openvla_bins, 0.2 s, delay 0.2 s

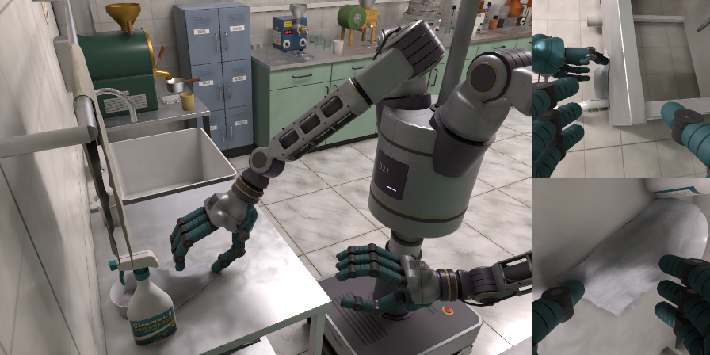R -192 235 1093, -56 80 23, -75 -37 -55, 100, tips 0 -66 232, 37 62 235, 0 63 235, -37 62 235. L 230 300 1067, -97 6 24, 18 86 48, 109, tips 0 70 232, 37 -68 235, 0 -68 235, -37 -67 235. Camera 1695, 0 -86 -52

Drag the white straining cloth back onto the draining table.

139 122 139 129 122 125 132 128 128 128 128 128 128 128 128 128 128 128 128 128 128 128 128 128 128 139 128 128 128 128 128 128 128 128 128 128 128 128
